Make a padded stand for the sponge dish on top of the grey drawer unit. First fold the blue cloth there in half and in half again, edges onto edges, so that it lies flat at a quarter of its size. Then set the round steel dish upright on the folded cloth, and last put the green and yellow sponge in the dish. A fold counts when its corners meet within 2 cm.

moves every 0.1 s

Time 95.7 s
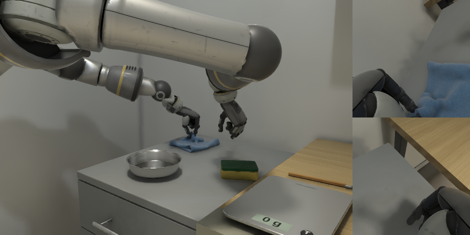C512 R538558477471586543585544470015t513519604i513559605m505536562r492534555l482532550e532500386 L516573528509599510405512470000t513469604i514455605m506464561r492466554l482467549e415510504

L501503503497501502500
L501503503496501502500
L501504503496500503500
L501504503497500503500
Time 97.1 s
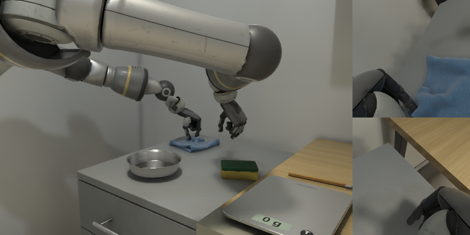C512 R538558477471586543585544470015t513519604i513559605m505536562r492534555l482532550e531500386 L516575530504600501405504470003t513473605i513450605m505464562r492466555l482467550e421510500

hold
hold
hold
hold
hold
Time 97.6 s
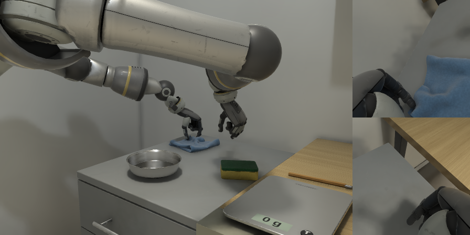C512 R538558477471586543585544470015t513519604i513559605m505536562r492534555l482532550e532500386 L516575530504600501405504470014t513480605i513442605m505464562r492466555l482467550e421510500

L500492501
L500484503
L499481506500501500500
L499485507501502499500
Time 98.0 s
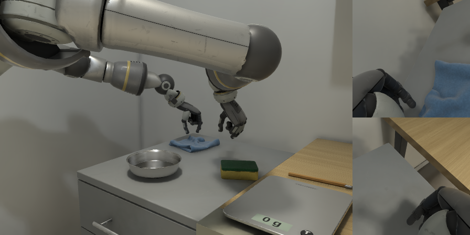C512 R538557477471586543585544470015t513519604i513559605m505536562r492534555l482532550e532500386 L516570531504600501404504471014t513480605i513442605m505464562r492466555l482467550e420508502

L498492507504505497500
L498497505507508496500
L498499505509510495500
L498500507510512494500
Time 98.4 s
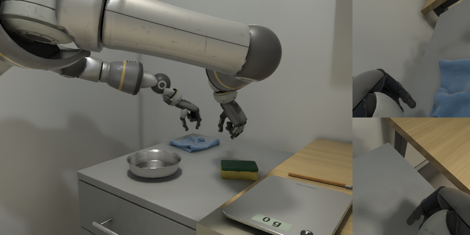C512 R538558477471586543585544470015t513519604i513559605m505536562r492534555l482532550e532500386 L515567535511599512402513484014t513480605i513442605m505464562r492466555l482467550e416508504

L497501509510513493500e489504504
L496502509510513493500
L496501510511513493500
L497502510511513494500
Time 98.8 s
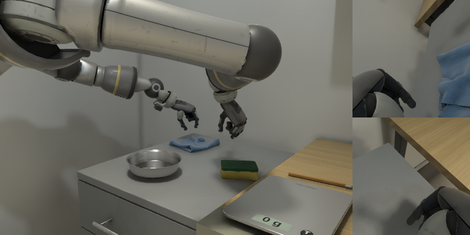C512 R538558477471586543585544470015t513519604i513559605m505536562r492534555l482532550e531500386 L514568538523595522403522504014t513480605i513442605m505464562r492466555l482467550e411511505

L497502511511513494500
L497502510510513494500
L496502510510511494500
L497502509509510494500
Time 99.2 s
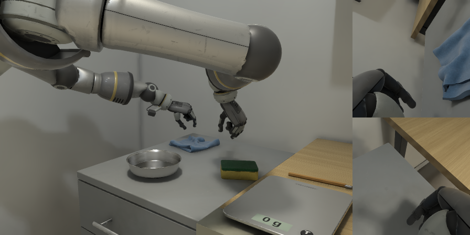C512 R538558477471586543585544470015t513519604i513559605m505536562r492534555l482532550e531500386 L513569544537587531408530527014t513480605i513442605m505464562r492466555l482467550e409517503

L497501507507508495500
L499501504505506497500
hold
L500501500
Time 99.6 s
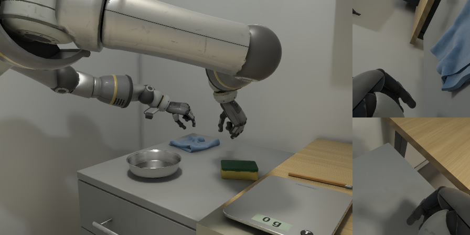C512 R538558477471586543585544470015t513519604i513559605m505536562r492534555l482532550e531500386 L513569545543584533412531535014t513480605i513442605m505464562r492466555l482467550e410520502

hold
hold
R499501503 L501500497497498500500
R498501506501499500500 L503499495494496501500
R498502508 L504499493491494502500
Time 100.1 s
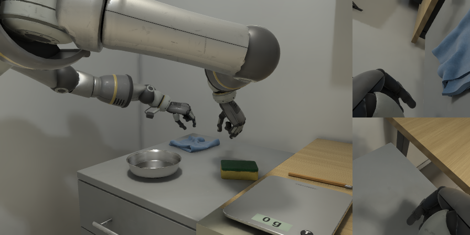C512 R538558478471585543585544471015t513519604i513559605m505536562r492534555l482532550e531500387 L513569544541586530410532530014t513480605i513442605m505464562r492466555l482467550e410519502

R499502507500499500500 L504500490489492502500
R498502507500498500500 L504501488487491502500
R498501508 L505501487486491502500
R498501509501499500500 L506500487485491502500
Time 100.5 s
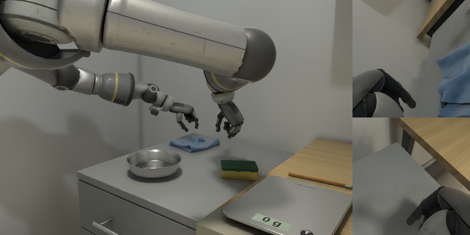C512 R537559481470585543586544472015t513519604i513559605m505536562r492534555l482532550e531501390 L515569539536591519407533513014t513480605i513442605m505464562r492466555l482467550e410517503

R497502511501498500500 L505501488485490502500e503491503
R496503513500497500500 L504501490487491502500
R496503514500498500500 L503501493490493501500
R496502514501498500500 L503503494493496501500
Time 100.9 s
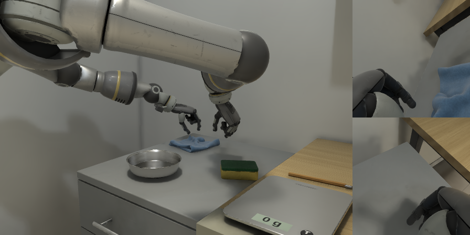C512 R535560487469585542586544476015t513519604i513559605m505536562r492534555l482532550e529502395 L517570534531595505405532494014t513480605i513442605m505464562r492466555l482467550e412515503

R497503513501497499500 L502505496496497501500
R496503514501497499500 L502508499
R496503514501498500500 L501511502
R496503515501498500500 L501513502
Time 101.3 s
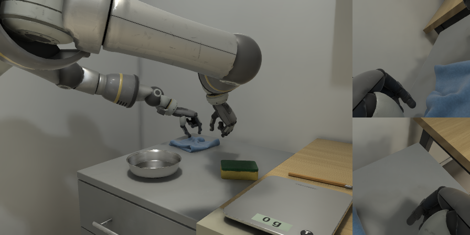C512 R534561493467584542587544480015t513519604i513559605m505536562r492534555l482532550e527503400 L517574534531595503405531491014t513480605i513442605m505464562r492466555l482467550e414516501

R496503515501497500500 L501512501
R495503516501497500500 L501507501
R496503515501497500500
R496503515 L501502500
